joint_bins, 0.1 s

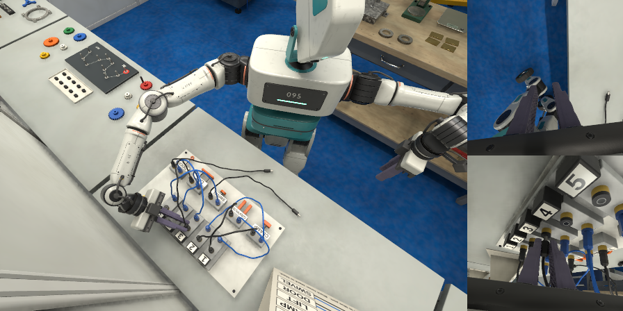R joints 94 44 -117 44 -23 80 79, 586 -291 928, 4 72 -69, -100 5 0, 14. L joints 122 81 -94 123 -65 108 -68, 307 339 1057, -4 -8 -100, 91 -42 0, 27. Torso joints 346. Base. Camera 738 -84 1767, -48 -10 -87, -21 98 0

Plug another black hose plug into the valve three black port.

128 128 128 128 128 128 128 0 128 128 128 128 128 128 128 55 128 128 128 128
